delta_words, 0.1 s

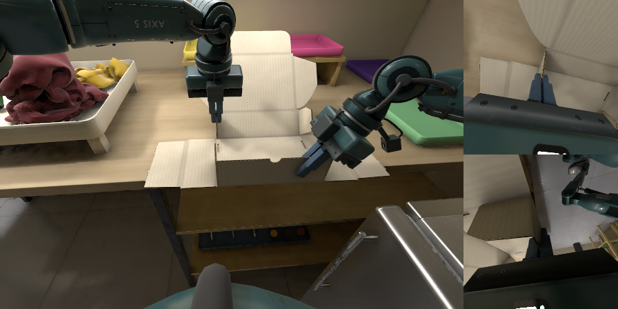R 142 300 290, -50 87 -4, 7 0 -100, 3. L -38 265 433, -3 98 18, 100 1 8, 2. Base. Head -4 42. Camera 342, 0 67 74, 100 0 0

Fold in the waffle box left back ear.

R left 1 ccw 1 close 3 L right 1 down 1 near 8 tipaway 6 close 2 B500500500
